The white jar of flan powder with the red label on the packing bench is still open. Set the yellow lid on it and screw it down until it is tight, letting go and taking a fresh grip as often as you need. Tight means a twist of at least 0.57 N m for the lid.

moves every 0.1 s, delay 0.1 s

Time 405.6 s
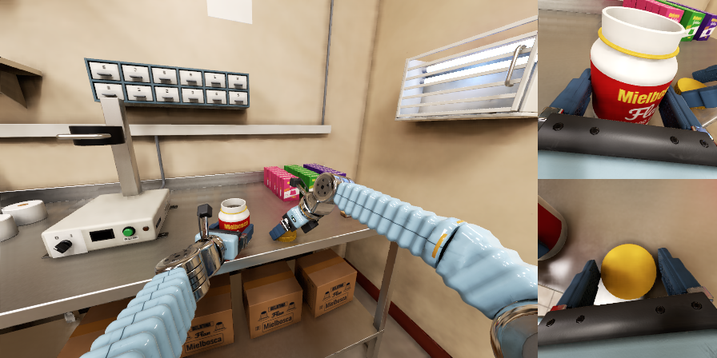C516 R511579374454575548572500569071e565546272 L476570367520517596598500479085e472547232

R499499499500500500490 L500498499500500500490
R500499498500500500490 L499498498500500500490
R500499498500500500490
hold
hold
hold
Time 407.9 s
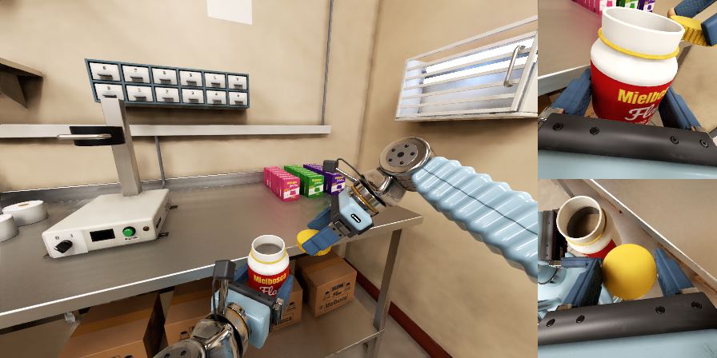C516 R520561332437575520530499595071e569549248 L501582329544517588590500456085e476555199

R480516474500491500500 L501534494500504500500e516504508
R483512481500493500500 L500525495500503500500e505499508
R487508486500495500500 L500518496500502500500e499496507
R492504492 L500509498e496496505
hold
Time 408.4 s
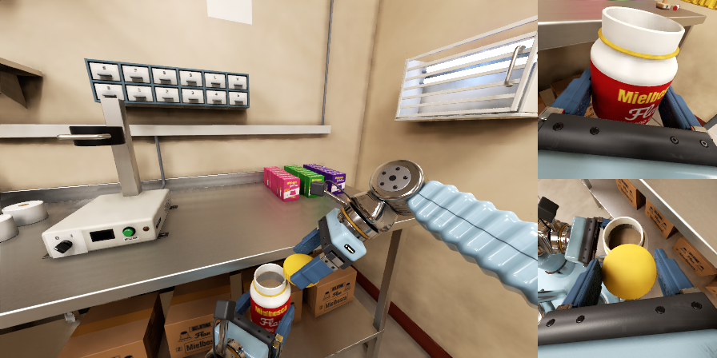C516 R513568323435575513520499598071e571550243 L502595327548517586587500452085e479555202

R499499499
L499498499
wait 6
R499499500
hold
hold
hold
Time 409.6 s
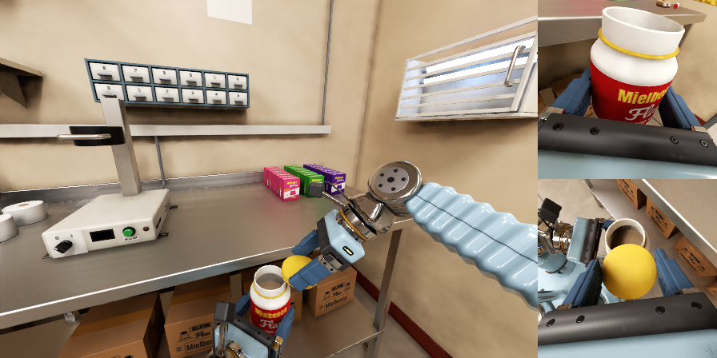C516 R513568323435575513520500598071e571550243 L501595327548517586587500451085e479555202

R490499500
R481499502
R473501504
R472501504
R474503503
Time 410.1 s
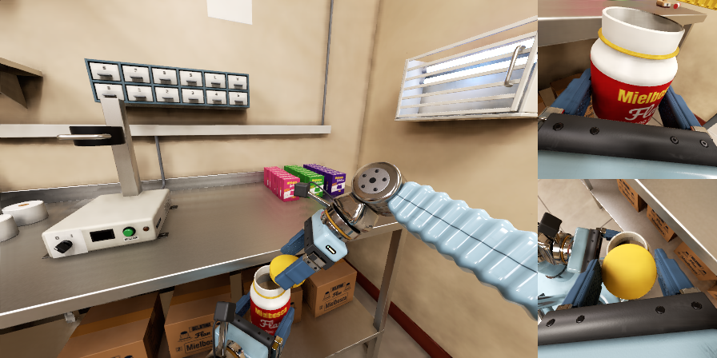C516 R504569325436575513520500598071e569549246 L501595327548517586587500452085e479555202

R480503503
R487503501
R493503500
R497503499 L500498499
R499504499
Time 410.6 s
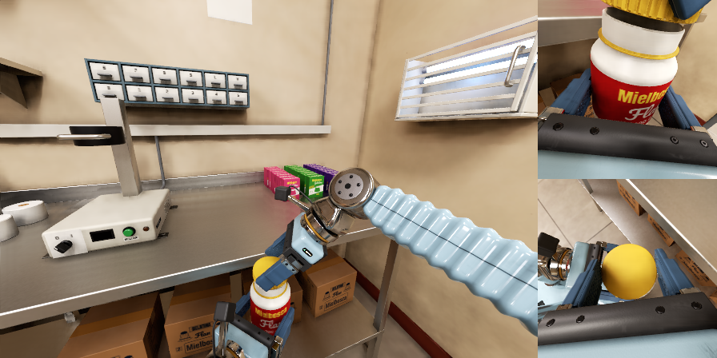C516 R498571326435575513520500598071e569548248 L501595327548517586587500451085e479555202

R499505499
R499504499
R499502500
hold
hold
hold
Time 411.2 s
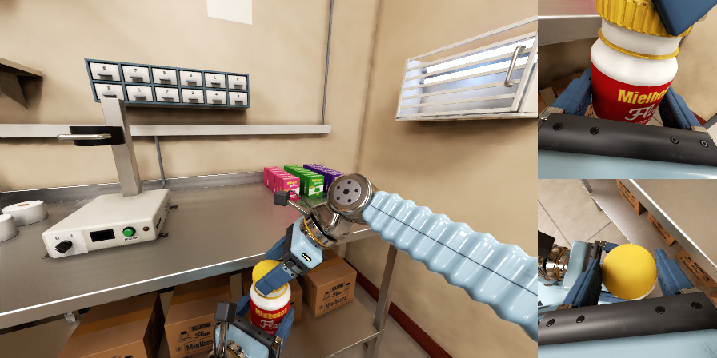C516 R498573326435575513520499598071e569548248 L502595327548518586587501452085e479555202

R499497499
R499495499
R500496499
hold
R501501500
R500503500
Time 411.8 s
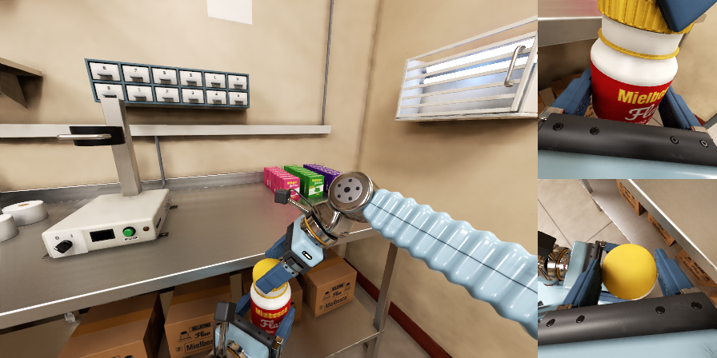C516 R498572326435575513520500598071e569548248 L502595327548517586587500451085e479555202

hold
hold
hold
R499501499
R499503499
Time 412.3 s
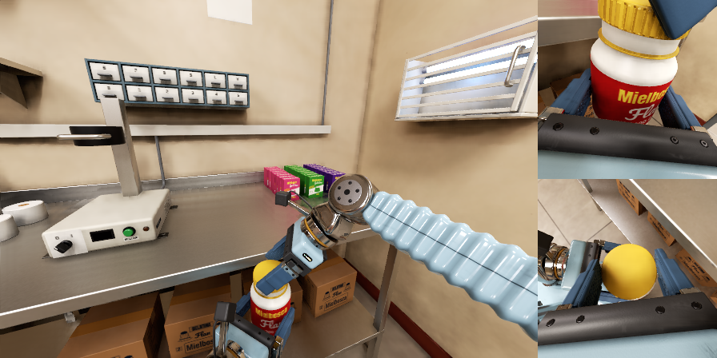C516 R498573326435575513520500598071e569549248 L502595327548517586587500451085e479555202

R500503499
R500502499
hold
hold
hold
R499499499500500499516
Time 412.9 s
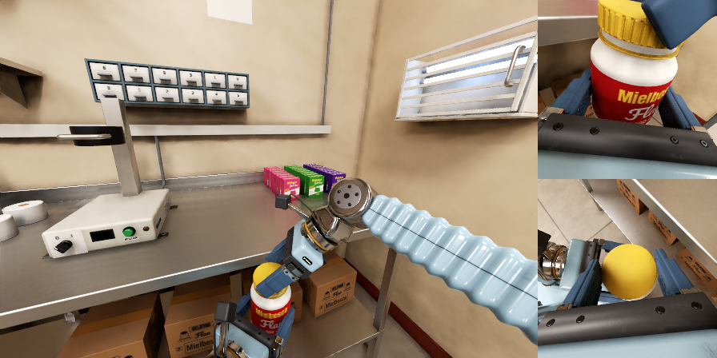C516 R498575326435575513520500598071e569549248 L502595327548517586587501451085e479555202

hold
R499499499
hold
R500499499500498497500
R500500498499495490500
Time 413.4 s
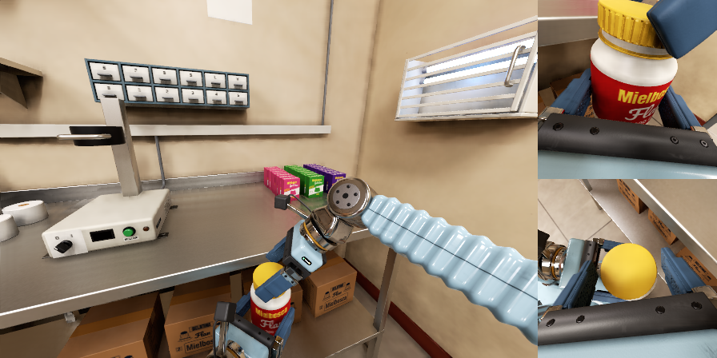C516 R498575326436576512519500598087e569548248 L502595327548517586587500451085e479555202

R500500498498492485500
R501501498498491483500
R501501499498492483500
R501501498499492483500
R501500498499491483500
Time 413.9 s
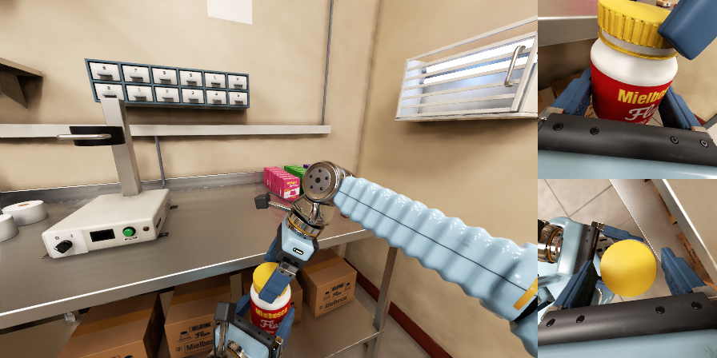C516 R499576325459591502505500600087e566546261 L502595327548517586587500452085e479555202

R502500499500491483500
R502500500501492482500
R502500499501492482500
R502500499501492483500
R501501500502491483500
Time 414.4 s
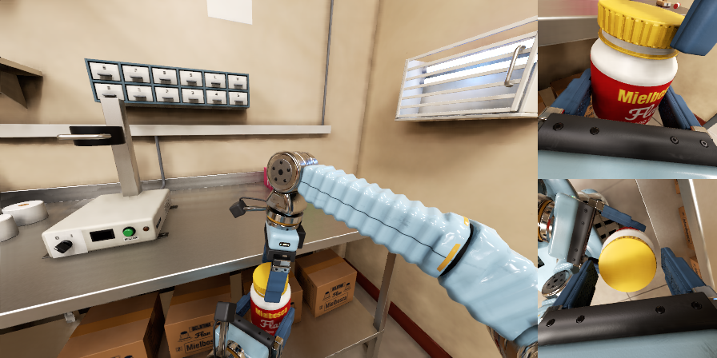C516 R500577325488599499490500599087e562546274 L502595327548517586587500452085e479555202

R501501500503481486500
R500500499502463493500
R500498498501449498500
R500498499500444500500
R500499499500442500500
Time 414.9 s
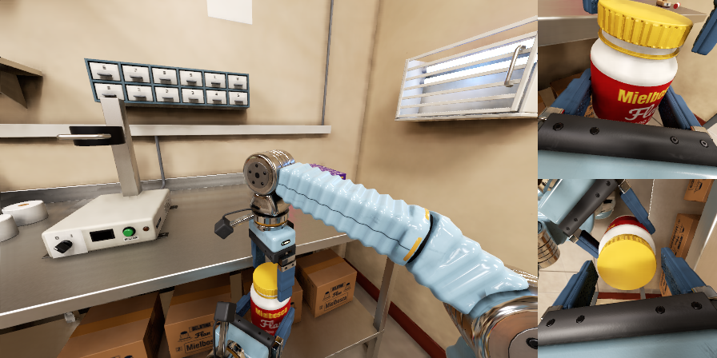C516 R500577325500600500432500573087e560546279 L502595327548517586587500451085e479555202

R500499499500442500500
R500498499500442500500
R499498499500442500500
R499499499500442500500
R500499499500442500500
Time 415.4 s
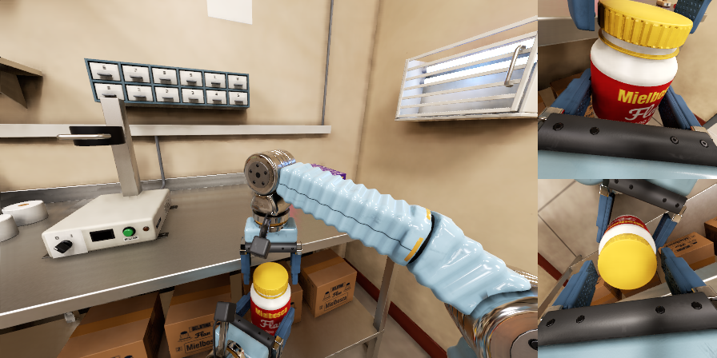C516 R500577325500600500402500480087e560546279 L502595327548517586587500451085e479555202

R500498499500442500500
R500498499500442500500
R499499498500443500500
R500499498500442500500
R500499499500442500500
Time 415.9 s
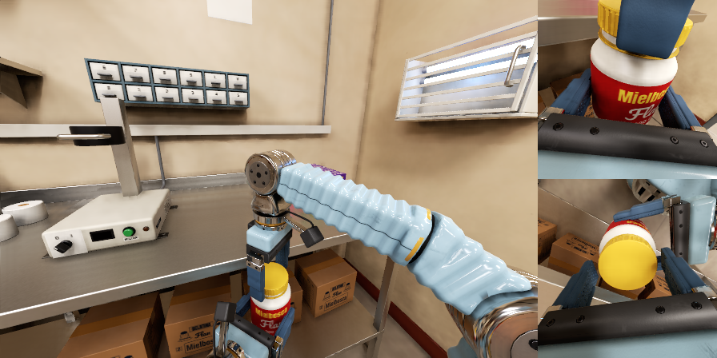C516 R501577325499600500464499407087e560546279 L502595327548517586587500451085e479555202

R500498499500442500500
R499498499500443500500
R499498499501443500500
R499499499501443500500
R500499498500442500500
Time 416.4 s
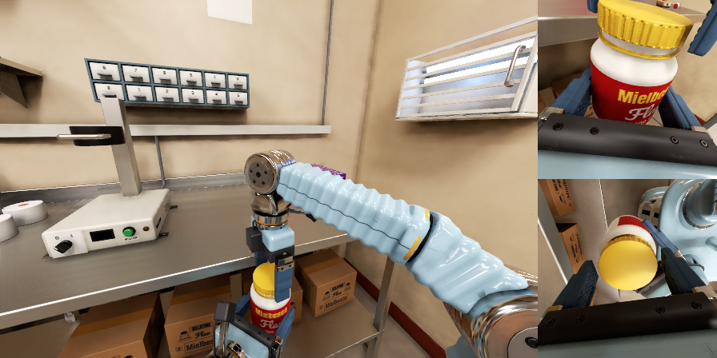C516 R500577325500600500560500420087e560546279 L502595327548517586587500451085e479555202

R500499499500442500500
R500498499500442500500
R500498499500442500500
R500498499500443500500
R499499499500448500500
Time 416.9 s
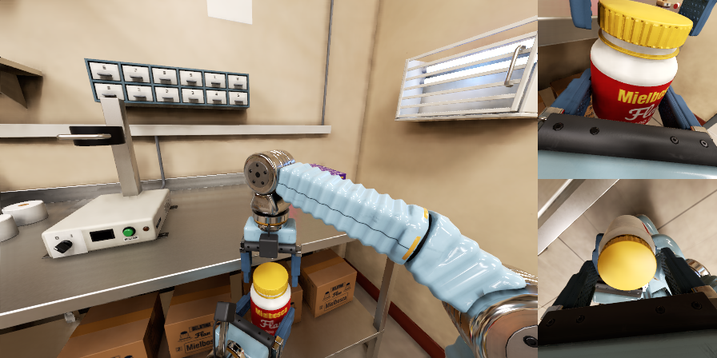C516 R501577325500600499600500508087e559546280 L502595327548517586587500451085e479555202

R499499499501456500500
R500498499501469500500
R500498499500485501500
hold
R500499499500500500500
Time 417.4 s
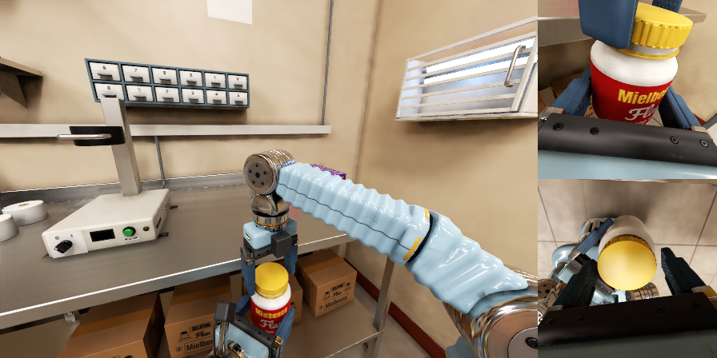C516 R500577325500600499585500552087e559546279 L502595327548517586587500451085e479555202

R500498499500501499460
R500498499500501500460
R499498499500500500460
R500499499500500500490
R499499499500500500490
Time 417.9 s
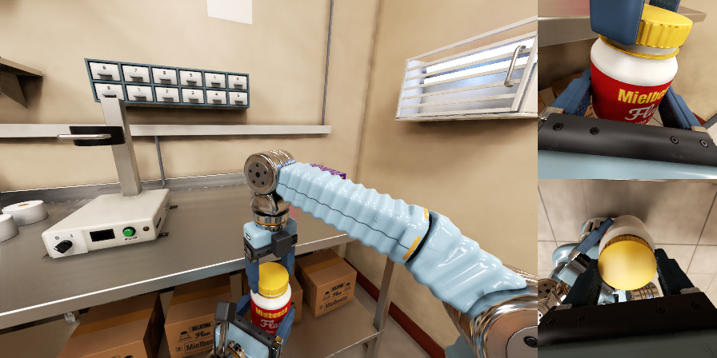C516 R501577325500600499586500551071e559546280 L502595327548517586587500451085e479555202

R500499499501500500490
hold
hold
R499499499500500500500
hold
hold
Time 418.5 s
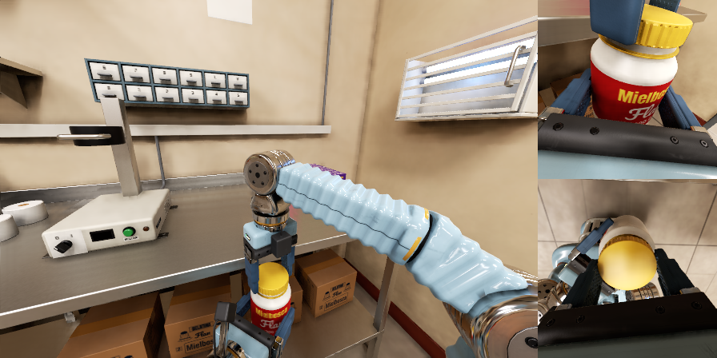C516 R501577325500600499586500551071e559546280 L502595327548517586587500452085e479555202

R500499499500517500500
R500500499500534500500
R500500499501548500500
R499499499501555500500
R499499499500560500500
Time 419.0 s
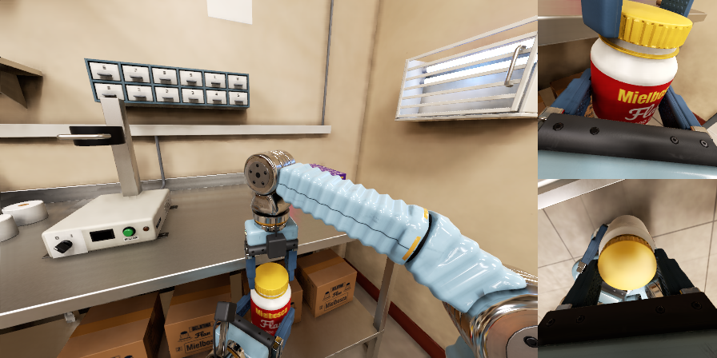C516 R501577325500600499600500505071e560546279 L502595327548517586587501451085e479555202

R499500499500560500500
R500500499500560500500
R500500499501560500500
R499500499501560500500
R499500499500560499500
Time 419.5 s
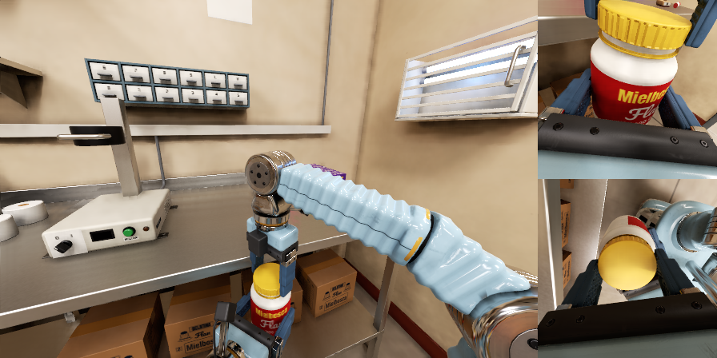C516 R501577325499600499554500416071e560546279 L502595327548517586587501451085e479555202

R499500499500560500500
R500500499500559500500
R500500499501560500500
R499500499500560499500
R499500499500560499500
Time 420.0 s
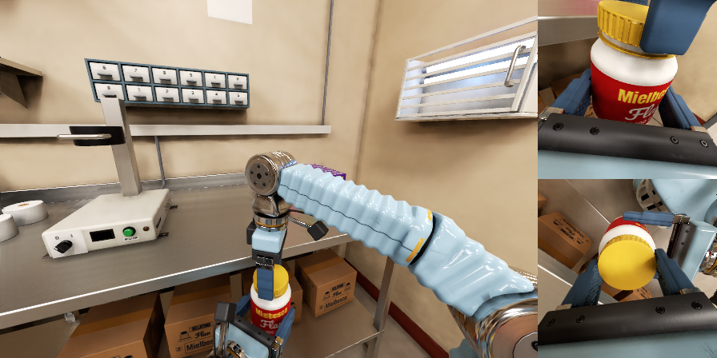C516 R501578325499600500455500411071e560546279 L502595327548517586587500451085e479555202

R499500499500559500500
R500500499501556500500
R500500499501552500500
R500500499500545500500
R500500499500539500500
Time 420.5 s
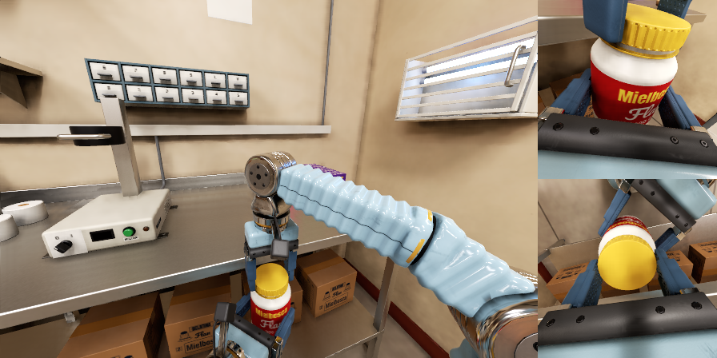C516 R501578325499600500401499486071e560546278 L502595327548517586587500451085e479555202

R499500499500531499500
R499500499500525499500
R500500499500520499500
R500500499500517500500
R500500499500516500500
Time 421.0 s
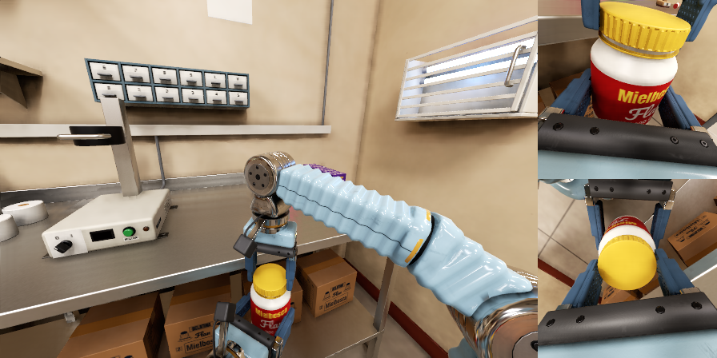C516 R501578325500600500406500533071e560546279 L502595327548517586587500451085e479555202

R500500499500516500500
R500499499500516499500
R499499499500515499500
R499500499500515499500
R500500499500516500500
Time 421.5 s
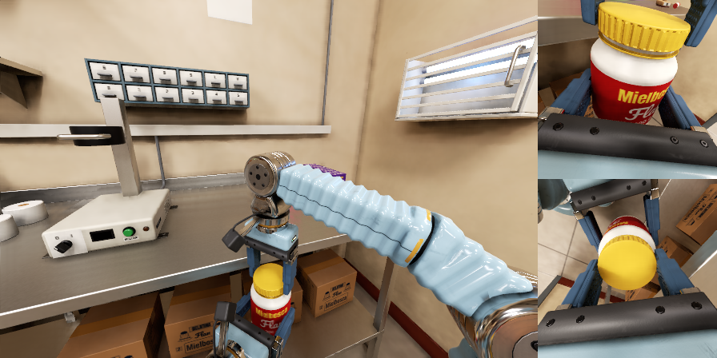C516 R500578325500600500418500557071e560546279 L502595327548517586587500451085e479555202

R500500499500516500500
R500500499500516500500
R499500499500513499500
R499500499500510500500
R500500499500508500500
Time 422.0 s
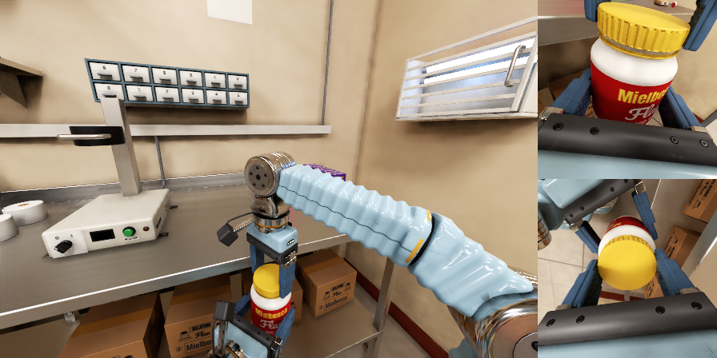C516 R501578325500600500433500574071e560546279 L502595327550517585586500450085e478554203

R500498499500499500500 L500498499500500500500
hold
hold
hold
hold
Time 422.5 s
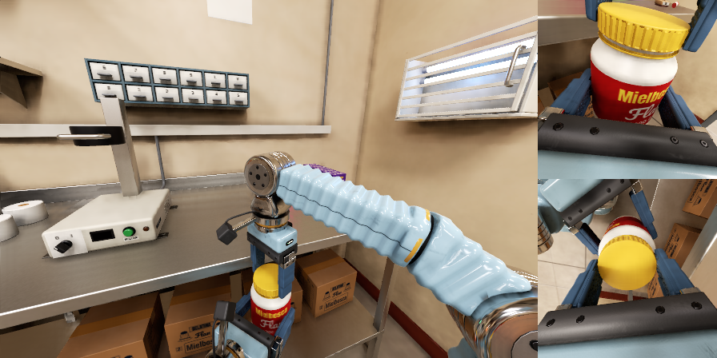C516 R501578325500600500434500575071e560546279 L502595327549518585587500450085e478554203

R499499499500498500516
hold
hold
hold
R500495499501500500500
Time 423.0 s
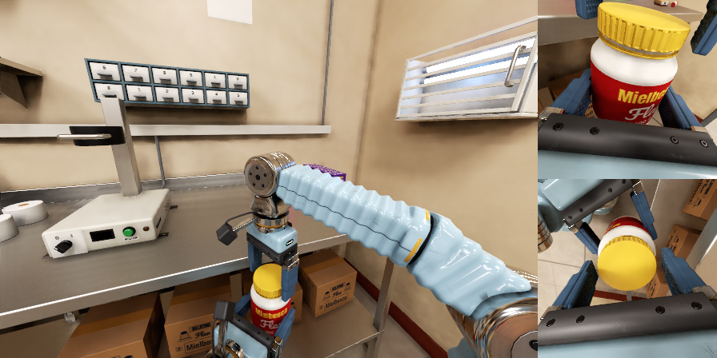C516 R500578325500600500433500574087e560546279 L502595327550518585586500449085e478554203

R501486499502500501500
R505476501503500504500
R515471504506500509500
R525472507509500513500 L499496499
R534478508511500514500 L499488500501499500500
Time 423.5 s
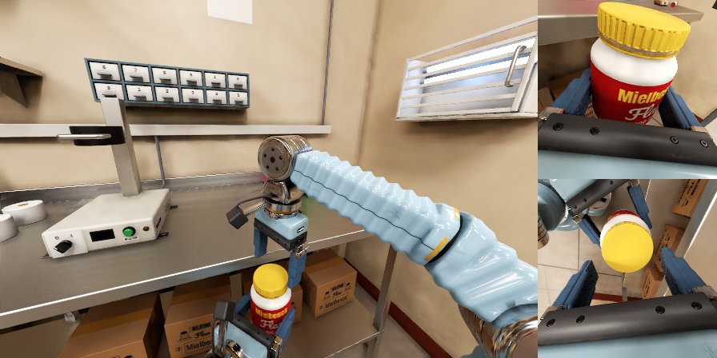C516 R506568327489599508434487574087e563546272 L502595327550518585586500449085e477554203

R539486509512500515500 L498479501501497500500
R541490509512500515500 L498470503501496500500
R542490509512500515500 L497462505500495499500
R542489510511500515500 L495453508500494499500
R542489510511501514500 L492447511501493500500
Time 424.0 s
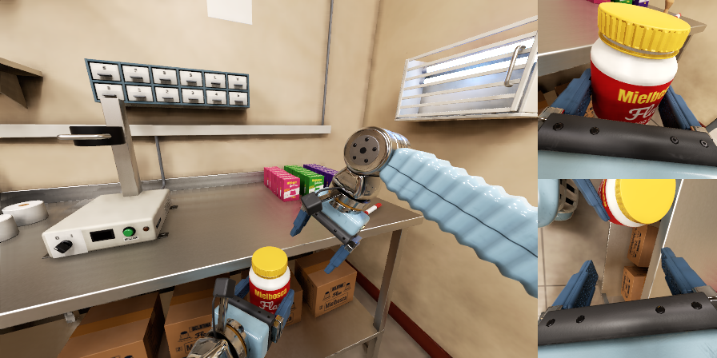C516 R526563332464589527441456568087e572549251 L500580329544518588590500456085e467551200

R539489509511501513500 L487448519501493500500
R534490507510500512500 L481453527501492499500
R527492506507500510500 L475464535501492499500
R521494505505500507500 L472474540501493500500
R511496503503500504500 L469486544501493500500
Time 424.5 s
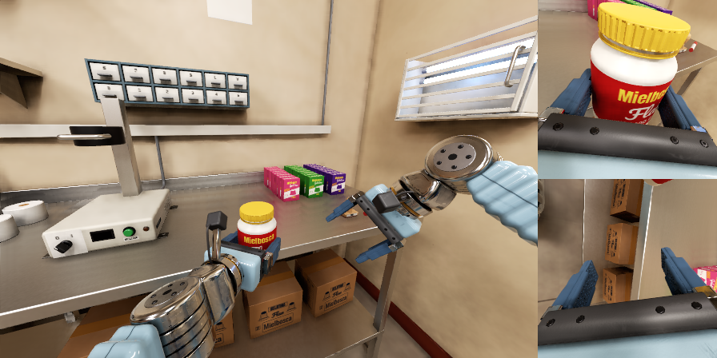C516 R543559336447575539452436560087e577553243 L491560344531518593595500468085e448544214

L468494544501493500500
L470499542501493500500
L474503536501494500500
L480511527
L487519518500499500500
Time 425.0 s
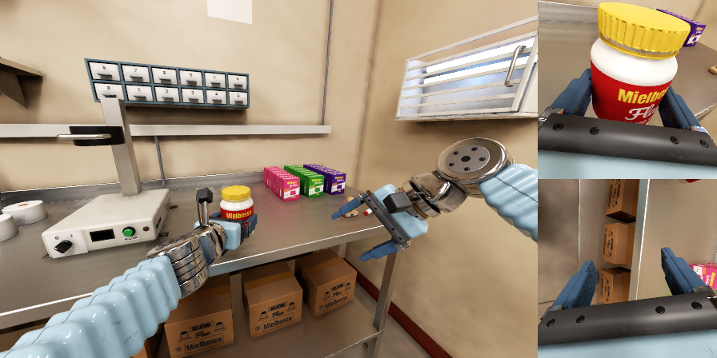C516 R544559336446574540453434559087e577553243 L477561364522517596598500478085e455543228

L493523509
L497521503
L499515499
L499510498
L500505498
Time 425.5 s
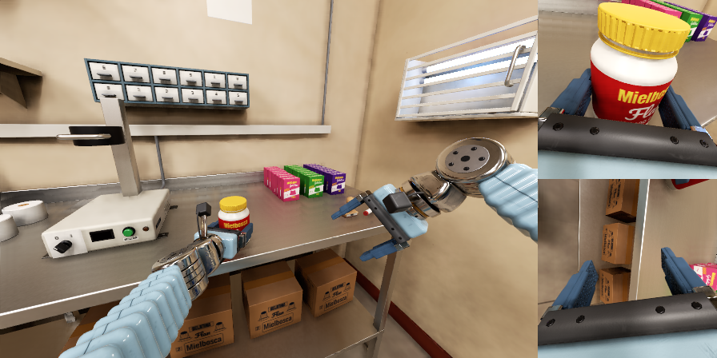C516 R544559336446574540453434559087e577553243 L476570367521517596598500478085e468545232

L500501499
hold
hold
L499498499
hold
hold
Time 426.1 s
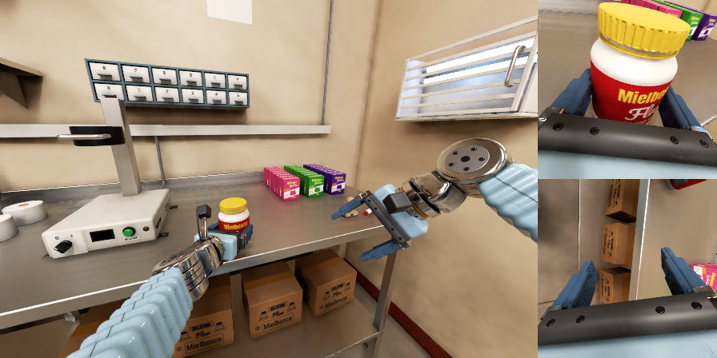C516 R544559336446574540453434559087e577553243 L475570367521517596598500478085e468545232

hold
L500499499500500500514
hold
hold
hold
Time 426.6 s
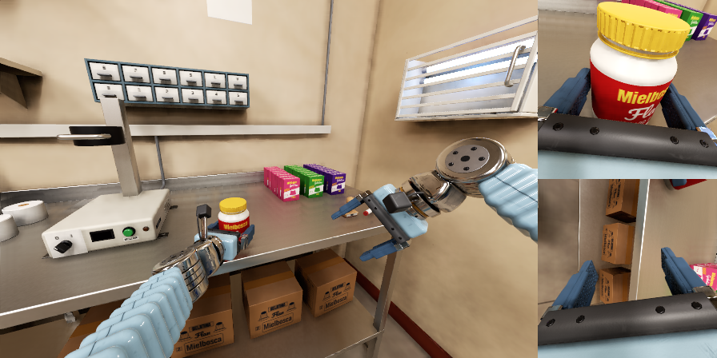C516 R544559336446574540453434559087e577553243 L476570367521517596598500478094e468545232

L499498498
L498499491
L496499481
L494497470
L492495463
L490494456
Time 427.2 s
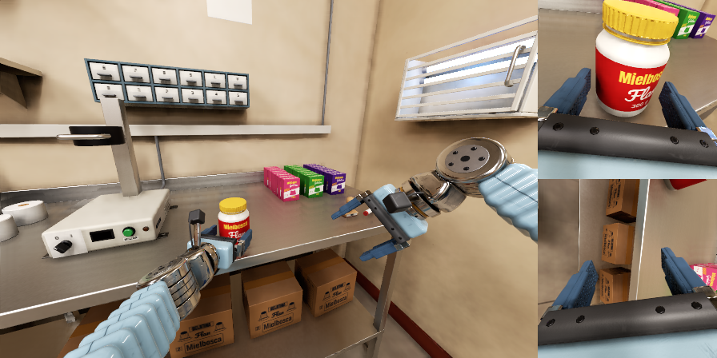C516 R544559336446574540453434559087e577553243 L473570356522517596598500478094e464545221

L489494453
L490494456
L491495461
L492496469
L494497476
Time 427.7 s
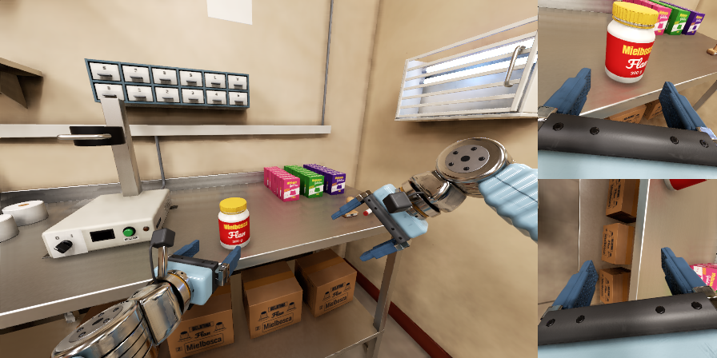C516 R544558336446574540453434559087e577553243 L469568336522517596598500478094e451548200

L496497486
R500499499
hold
hold
hold
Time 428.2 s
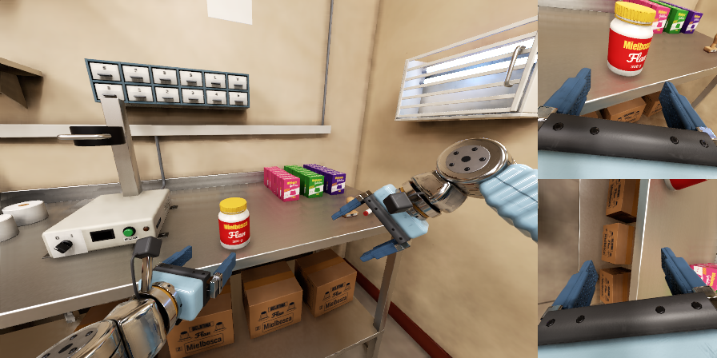C516 R544559336446574540453434559087e577553243 L468567333521517596598500478094e447549197

hold
hold
hold
hold
hold
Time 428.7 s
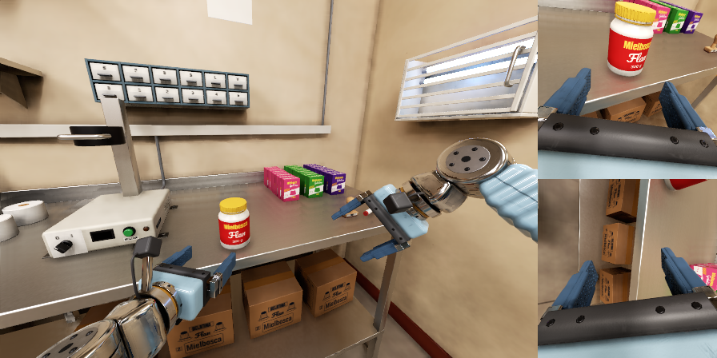C516 R544559336446574540453434559087e577553243 L468567333521517596598500478094e447549197

done
